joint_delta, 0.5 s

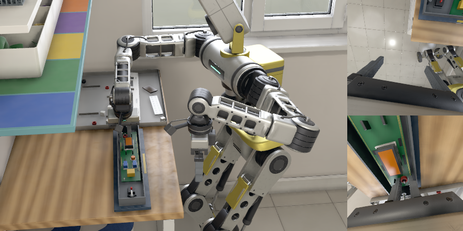R joints 91 20 -102 90 90 -97 -3, 431 -108 39, -9 -31 -95, 96 -28 0, 20. L joints 112 80 -91 111 -79 107 -172, 358 380 198, 0 0 -100, -42 -91 0, 110. Torso joints 360. Base. Camera 894 1469 1075, -33 -80 -51, -92 39 -1

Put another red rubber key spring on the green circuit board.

R513498511501513484500500 L500500500500500500500500 B500500500
